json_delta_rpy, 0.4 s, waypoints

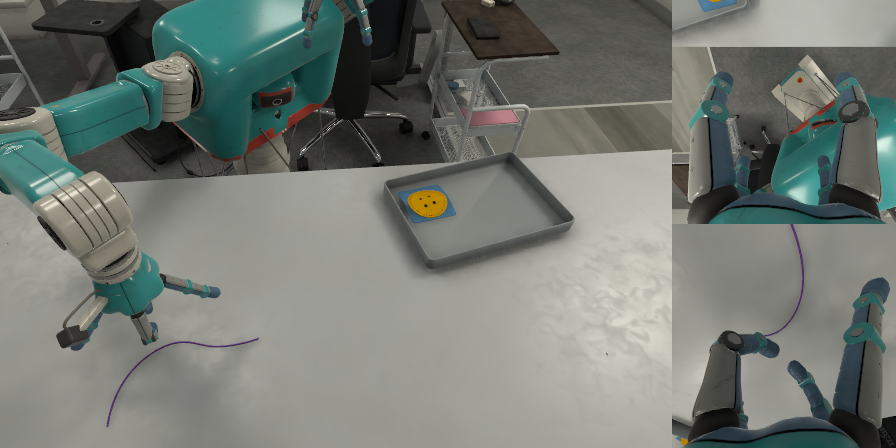R 475 -589 76, 0 0 -100, -91 40 0, 17, tips 0 -16 111, 92 0 112, 0 15 111, -92 0 112. L 351 -50 262, 0 0 -100, 0 -100 0, 126, tips 0 73 123, 73 0 123, 0 -73 123, -73 0 123. Camera 885 -661 621, -45 51 -74, 76 65 -1

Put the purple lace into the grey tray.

{"right": {"position": {"x": -0.6, "y": -0.5, "z": -19.0}, "thumb": {"thumb_x": 0.0, "thumb_y": 0.2, "thumb_z": 0.1}, "index": {"index_x": 3.6, "index_y": 0.0, "index_z": -3.6}, "middle": {"middle_x": 0.0, "middle_y": 1.0, "middle_z": 0.3}, "ring": {"ring_x": -3.7, "ring_y": 0.0, "ring_z": -3.8}}, "left": {"position": {"x": 0.2, "y": -0.1, "z": -0.1}}}
